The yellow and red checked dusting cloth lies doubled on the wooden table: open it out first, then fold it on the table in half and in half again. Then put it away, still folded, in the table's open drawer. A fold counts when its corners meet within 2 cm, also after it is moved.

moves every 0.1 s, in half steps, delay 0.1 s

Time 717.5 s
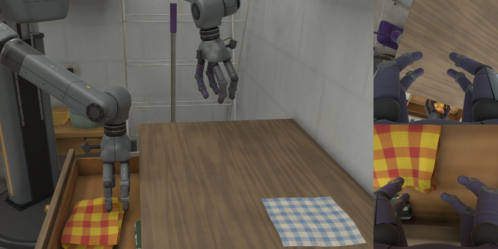C522 R452656491501600493489507599122t522419676i522560676m478522676r478423676e360541517 L526599547518598502552493415059t522539676i522461676m478461676r478539676e472518642

R495476474502520499500
R493482467503528498500
R494496468503530498500
R494510473503528498500
R500518481503524498500
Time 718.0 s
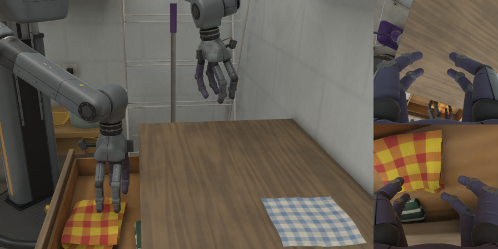C522 R451653485501600495508505600122t522419676i522560676m478521676r478423676e359540516 L526599547518598502552493415059t522539676i522461676m478461676r478539676e472518642

R501514490502514499500
R501504497
hold
hold
R498504501498500501500
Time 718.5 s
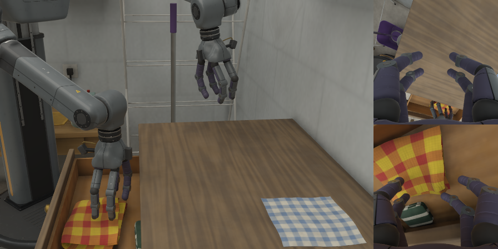C522 R451655482502600496520503598122t522419676i522560676m478521676r478423676e361542518 L526599548518598502552493415059t522539676i522461676m478461676r478539676e472518642

R499508503
R499510506498500501500
R498510504
R498510504
R498510504497500499500
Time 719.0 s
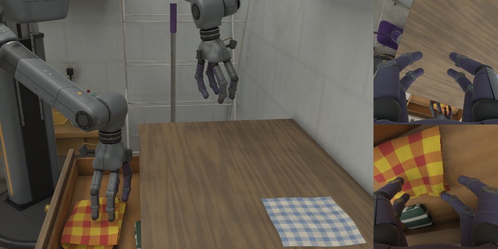C522 R451657483501600495520504598122t522419676i522560676m478521676r478423676e362543519 L526600547518598502552493415059t522539676i522461676m478461676r478539676e472518642

R499510503
R499508503
hold
R499500503
hold
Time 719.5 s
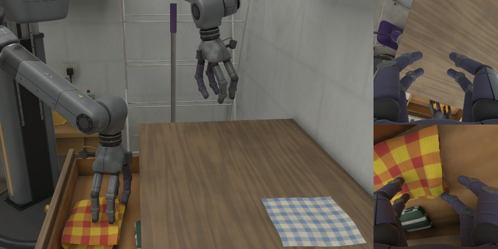C522 R450660484501600494520506598122t522419676i522560676m478521676r478423676e362543520 L526600547518598502552493415059t522539676i522461676m478461676r478539676e472518642

hold
R500504500
R500508500
R500508500
R500508500
